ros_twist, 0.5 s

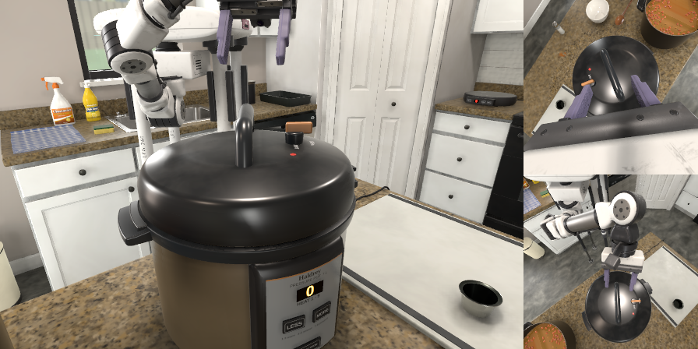R 755 368 420, 59 -3 -81, -3 -100 1, 70. Camera 1226 447 436, -91 -13 -38, -14 99 -1

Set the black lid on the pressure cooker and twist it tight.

finished: true
